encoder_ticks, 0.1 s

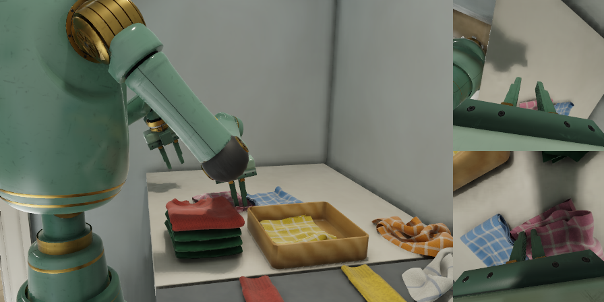R joints 37 26 -59 100 68 -116 34, 428 -146 820, 17 -10 -98, -85 49 -20, 12. L joints 14 13 -43 126 54 -137 -11, 360 92 892, 35 -2 -94, 89 -30 34, 30. Torso joints 380. Base. Camera -233 -977 1222, 58 78 -24, 81 -59 1
2471,2348,1374,3190,2818,732,2439,12,2204,2200,1563,3480,2662,488,1928,30,380,0,0,2048

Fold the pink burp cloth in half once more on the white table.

2470,2349,1374,3191,2818,732,2440,9,2204,2199,1563,3480,2662,488,1928,30,380,0,0,2048
